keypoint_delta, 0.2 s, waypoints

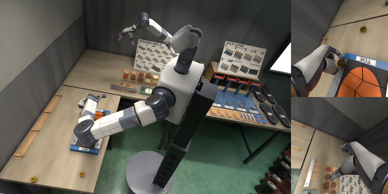R -38 634 1244, 0 100 0, -90 0 44, 96, tips 15 -12 123, 21 106 124, 4 106 125, -13 107 122, -28 104 102. L -259 1014 874, 0 100 0, 67 0 -74, 6, tips 2 -32 124, 27 -60 125, 7 -45 70, -10 -42 63, -22 -41 56. Camera 1066, 11 68 73, 99 -16 0

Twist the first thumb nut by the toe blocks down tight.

R500500500 L500500500495500505503500496t499494499i501505498m500500499r500500500l501500499
